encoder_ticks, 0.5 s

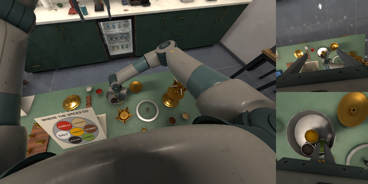R joints 76 5 -116 93 -108 65 -65, 490 56 40, 0 0 -100, -33 -94 0, 17. L joints 100 8 -67 53 83 -116 45, 733 78 539, 0 0 -100, 0 -100 0, 128. Torso joints 795. Base. Head -12 60. Camera 122 -14 763, 49 -11 -87, -21 -98 0
2911,2104,733,3111,824,2788,1309,17,3189,2143,1285,2652,2995,733,2563,128,795,0,0,2048,1911,2729

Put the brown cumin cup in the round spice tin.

2921,2105,734,3122,830,2789,1315,17,3198,2139,1288,2641,2995,727,2558,128,831,0,0,2048,1911,2729
